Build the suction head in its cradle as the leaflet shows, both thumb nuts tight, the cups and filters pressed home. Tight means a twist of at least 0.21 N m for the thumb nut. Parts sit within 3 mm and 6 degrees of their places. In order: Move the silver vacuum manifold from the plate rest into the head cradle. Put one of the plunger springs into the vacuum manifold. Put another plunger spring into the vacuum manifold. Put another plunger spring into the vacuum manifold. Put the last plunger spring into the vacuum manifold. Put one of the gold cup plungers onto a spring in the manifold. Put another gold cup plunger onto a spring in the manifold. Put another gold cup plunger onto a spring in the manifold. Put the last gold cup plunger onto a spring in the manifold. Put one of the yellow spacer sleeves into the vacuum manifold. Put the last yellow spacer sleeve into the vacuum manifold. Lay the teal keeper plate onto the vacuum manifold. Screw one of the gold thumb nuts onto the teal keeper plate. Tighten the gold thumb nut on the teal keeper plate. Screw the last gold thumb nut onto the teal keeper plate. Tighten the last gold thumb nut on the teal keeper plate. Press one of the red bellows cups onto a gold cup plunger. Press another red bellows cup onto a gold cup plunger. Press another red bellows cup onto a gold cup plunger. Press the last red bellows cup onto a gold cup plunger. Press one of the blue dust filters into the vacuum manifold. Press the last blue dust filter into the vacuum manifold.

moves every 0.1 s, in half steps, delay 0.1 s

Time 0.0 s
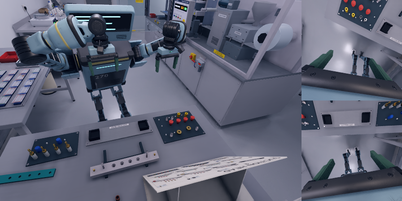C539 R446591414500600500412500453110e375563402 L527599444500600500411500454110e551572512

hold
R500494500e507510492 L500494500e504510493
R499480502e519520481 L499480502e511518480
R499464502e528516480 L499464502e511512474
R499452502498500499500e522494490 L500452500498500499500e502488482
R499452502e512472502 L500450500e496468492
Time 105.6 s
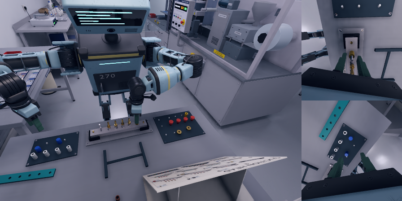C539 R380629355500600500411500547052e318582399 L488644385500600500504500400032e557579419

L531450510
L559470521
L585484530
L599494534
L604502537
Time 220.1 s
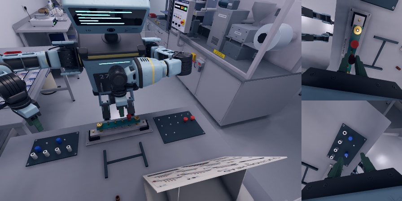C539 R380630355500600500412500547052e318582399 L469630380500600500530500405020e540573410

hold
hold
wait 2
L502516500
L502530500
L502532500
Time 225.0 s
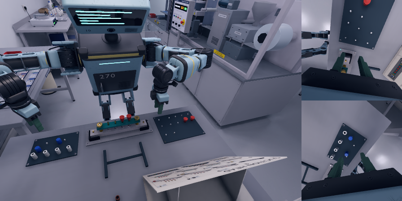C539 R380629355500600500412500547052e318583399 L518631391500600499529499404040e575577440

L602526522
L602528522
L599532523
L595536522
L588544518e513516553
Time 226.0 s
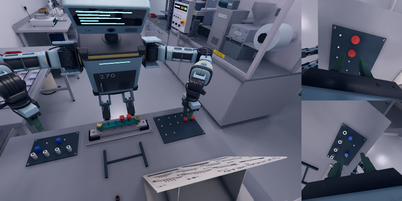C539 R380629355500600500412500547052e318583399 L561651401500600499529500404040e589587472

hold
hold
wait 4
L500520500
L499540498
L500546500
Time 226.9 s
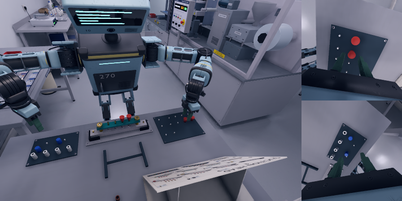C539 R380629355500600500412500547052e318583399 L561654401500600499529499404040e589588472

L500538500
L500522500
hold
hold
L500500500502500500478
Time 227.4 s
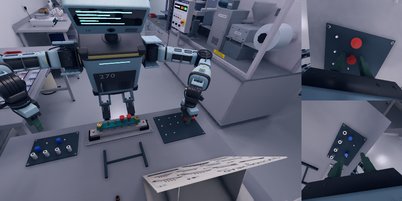C539 R380629355500600500412500547052e318583399 L560660400500600499529499404040e589591471

hold
hold
hold
hold
hold
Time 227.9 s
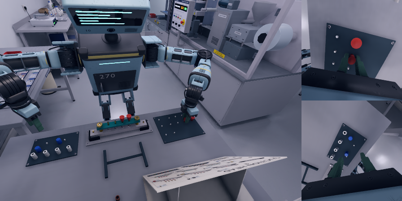C539 R380629355500600500412500547052e318583399 L560660400500600500529500404020e589591471

L498478500
L492452498
L469432492498500500497
L446424486
L424432483e489470454
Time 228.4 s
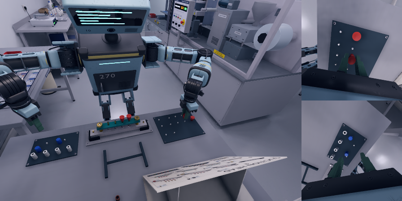C539 R380629355500600500412500547052e318583399 L556649399500600499529499404020e588588470

L412444480502500500500e483470438
L406456478e475470428
L403464477
L399466476
L396474478
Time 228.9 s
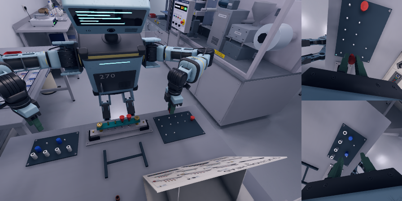C539 R380629355500600500412500547052e318583399 L531635393500600500529500404020e583580454

L397476476
L399480476
L396482478e437476424
L396486478e428474426
L395488475
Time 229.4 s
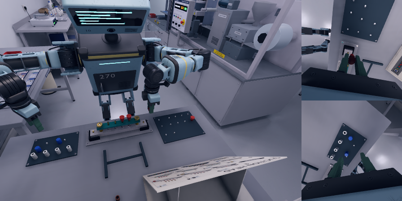C539 R380629355500600500412500547052e318583399 L502629387500600500529500404020e569575431

L397490476
L397494476
L397498476
L401500477
L408506481
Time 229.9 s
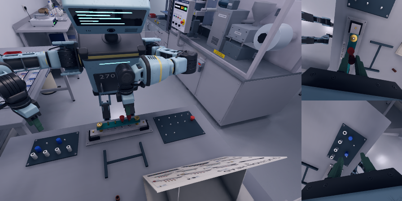C539 R380629355500600500412500547052e318583399 L474628380500600500529500404020e546572413

L434514485
L457516489e462500486
L481510495e481496493
Re500498500 Le496500499
hold
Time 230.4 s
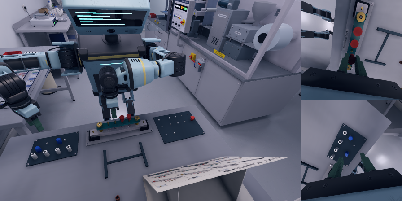C539 R380630355500600500412500547052e318583399 L460631377500600500529500404020e531573407

hold
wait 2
L500500500
hold
hold
L500514500
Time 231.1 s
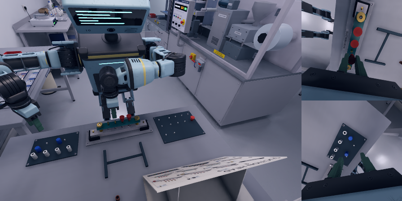C539 R380629355500600500412500547052e318582399 L460631377500600500529500404020e532573407

L502528500
L502532500
L500528498
L500524500
L500518500
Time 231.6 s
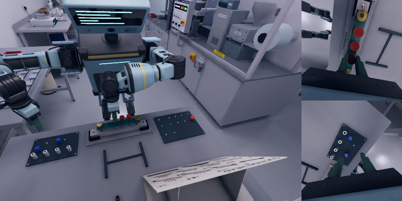C539 R380629355500600500412500547052e318582399 L460637377500600500529500404021e532576406

L500510500500500500504
L500504500
L500500500500500500504
hold
hold
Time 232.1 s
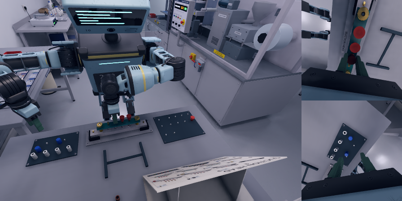C539 R380629355500600500412500547052e318582399 L460639377500600500529500404024e532578406

hold
hold
L500506500500500500504
L500512500
L500518500
L500522500
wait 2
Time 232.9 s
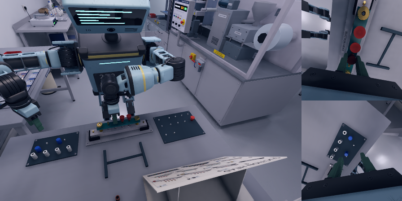C539 R380629355500600500412500547052e318582399 L460640377500600500529500404024e532578406

L502510500
L502500500
L502498500
hold
L500498500
hold
L500498500500500500516
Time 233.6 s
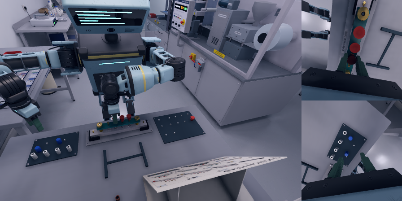C539 R380629355500600500412500547052e318582399 L460640377500600500529500404024e532578406

hold
hold
hold
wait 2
L500478500
L502456500
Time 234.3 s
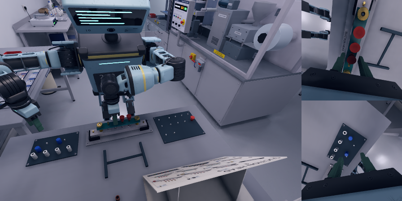C539 R380629355500600500412500547052e318582399 L460639377500600500529500404040e532578406

L512450503
L525454506
L557466512
L584480519
L599490523e586492545
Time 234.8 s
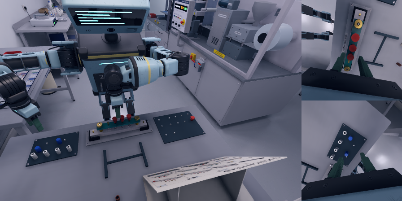C539 R380630355500600500412500547052e318582399 L467628379500600500529500404040e538572409

L601496524
L601502524
L601506524
L601508524
L599510523e569510569
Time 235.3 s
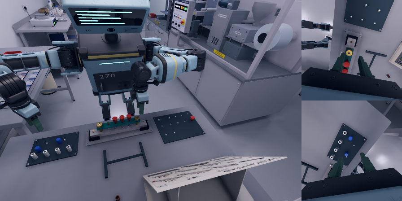C539 R380630355500600500412500547052e318582399 L495627385500600500529500404040e562573425

L599512525e564510574
L599512525e555514574
L599516523e552520577
L601518524e548520580
L601520524e541520581
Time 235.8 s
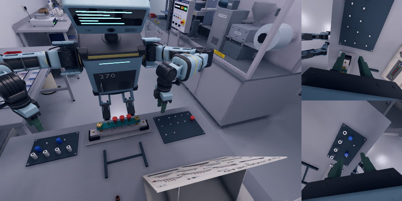C539 R380629355500600500412500547052e318582399 L522630392500600500529500404040e579577445

L599520523e531518574
L597524523
L597528523
L595534522
L594536522
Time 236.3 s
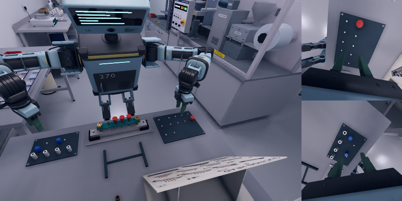C539 R380630355500600500412500547052e318583399 L550637399500600500529500404040e587583467

L586542520
L574546519
L548544512
L525536506
L508520502
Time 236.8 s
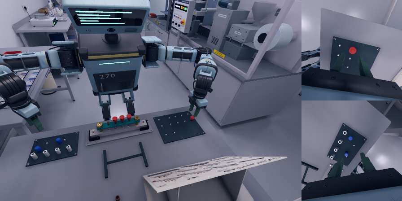C539 R380629355500600500412500547052e318583399 L571648404500600500529500404040e589588479

L500506498
hold
L500500500
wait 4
L500520500
L500540500e500502494
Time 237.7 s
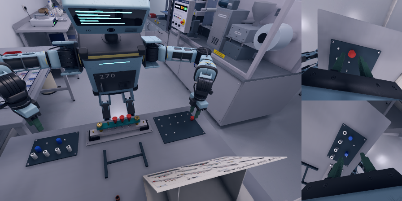C539 R380629355500600500412500547052e318583399 L572651404500600500529500404040e589589479

L500546500
L500536498
L500522502
hold
hold
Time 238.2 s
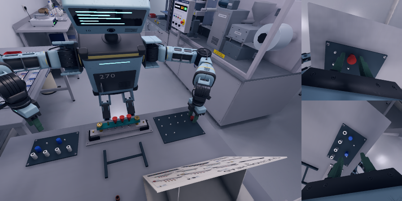C539 R380629355500600500412500547052e318583399 L572660404500600500529500404040e589591478

hold
L500500498500500500478
hold
L500500500
hold
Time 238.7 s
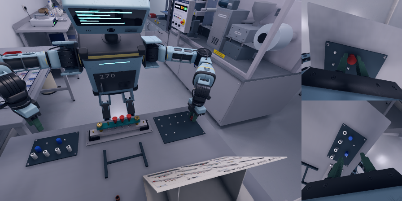C539 R380629355500600500412500547052e318583399 L572660404500600500529500404024e589591478

hold
hold
hold
L498478500500500500497
L492452498
L471434493
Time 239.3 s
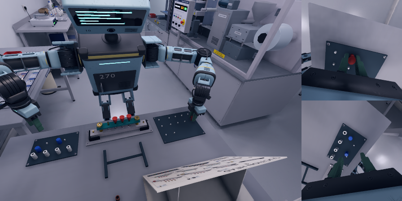C539 R380630355500600500412500547052e318583399 L572659404500600500529500404020e589590478

L448426487
L426432481
L413446478e491478446
L407458476e488474441
L405464478e484478434
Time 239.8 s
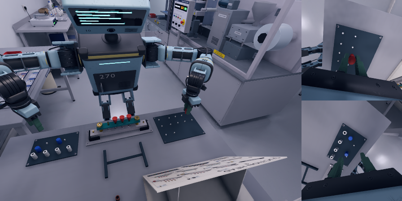C539 R380630355500600500412500547052e318583399 L556641400500600500529500404020e588585470

L403468477e477478428
L403474477e470480422
L399474474e465476421
L399482476e459482419
L399480474e452482420
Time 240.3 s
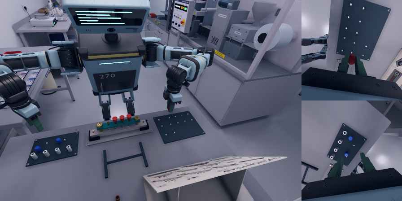C539 R380630355500600500412500547052e318582399 L529633394500600500530500404020e582579450

L399484476e448480423
L399486476
L399486476
L397490476
L397492474
